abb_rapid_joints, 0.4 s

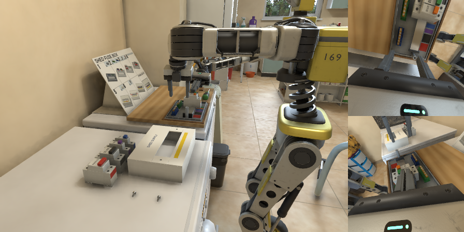R joints 48 52 -67 93 -45 50 -85, 440 -92 951, 3 93 -36, 100 -3 1, 3. L joints 92 34 -98 101 -87 72 -15, 446 79 979, 3 -19 -98, -99 -16 0, 60. Torso joints 459. Base. Camera 100 948 1277, 36 -85 -39, -92 -39 -1
T_ROB_R: MoveAbsJ [47.9,52.0,-67.0,92.9,-44.9,49.6,-85.4], vmax, fine, tool0;
T_ROB_R: g_MoveTo 2.6;
T_ROB_L: MoveAbsJ [91.8,34.2,-97.8,100.8,-87.1,72.0,-14.8], vmax, fine, tool0;
T_ROB_L: g_MoveTo 60.3;
Set_torso [459.3];
Set_base [0.0,0.0,0.0];

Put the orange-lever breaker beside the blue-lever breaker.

T_ROB_R: MoveAbsJ [47.9,51.9,-67.4,92.6,-45.4,49.6,-85.2], vmax, fine, tool0;
T_ROB_R: g_MoveTo 6.3;
T_ROB_L: MoveAbsJ [90.9,22.0,-96.9,98.1,-89.0,69.1,-4.8], vmax, fine, tool0;
Set_base [-0.1,0.0,0.0];
